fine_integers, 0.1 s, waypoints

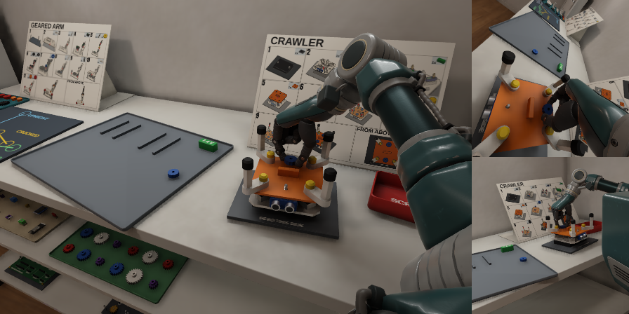R 593 17 79, 0 0 -100, -8 100 0, 10, tips 16 29 124, 15 64 125, 7 45 63, -10 41 57, -22 42 51. Camera 171 -230 377, 62 59 -53, 68 -73 -1
59265,1734,7927,-1226,31372,40,1049,1580,2883,12433,1518,6388,12520,696,4475,6295,-1022,4102,5698,-2176,4162,5120

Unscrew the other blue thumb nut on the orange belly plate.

59250,1752,7873,203,31447,30,0,1531,3432,12333,1568,5838,12420,693,4483,6269,-953,4096,5742,-2132,4136,5142
